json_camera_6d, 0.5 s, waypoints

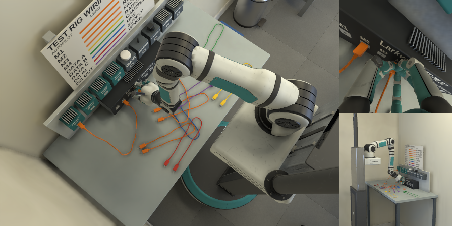R -150 -113 1306, -62 -29 73, 74 -53 42, 7, tips 0 -10 140, 6 -2 138, 5 8 140, -4 14 142, -12 -11 142. Base. Camera 2126, 2 -29 -96
{"arm": {"position": [-0.150, -0.113, 1.306], "rotation": [-0.266, -0.799, -0.540, 0.740, -0.528, 0.417], "gripper": 0.007, "thumb": [0.000, -0.010, 0.140], "index": [0.006, -0.002, 0.138], "middle": [0.005, 0.008, 0.140], "ring": [-0.004, 0.014, 0.142], "little": [-0.012, -0.011, 0.142]}, "base": [0.000, 0.000, 0.000]}

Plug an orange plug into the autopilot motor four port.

{"arm": {"position": [-0.148, -0.111, 1.306], "rotation": [-0.259, -0.797, -0.545, 0.740, -0.527, 0.419], "gripper": 0.007, "thumb": [0.000, -0.011, 0.140], "index": [0.007, -0.002, 0.138], "middle": [0.005, 0.009, 0.140], "ring": [-0.004, 0.015, 0.142], "little": [-0.013, -0.012, 0.142]}, "base": [0.001, 0.000, -0.001]}
